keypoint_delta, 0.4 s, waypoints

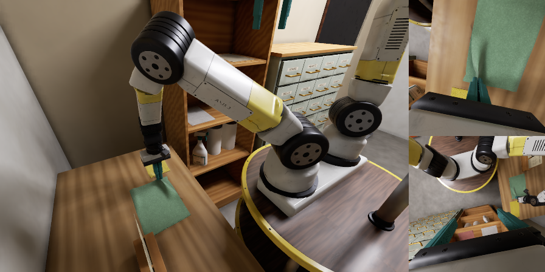R 219 5 712, 0 100 0, -86 0 -51, 110. L -194 578 587, 0 100 0, -86 0 -51, 2. Camera 1363, 1 53 85, 100 -1 0

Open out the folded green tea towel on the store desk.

R501500500499500500499500500 L455436475496499495503499500
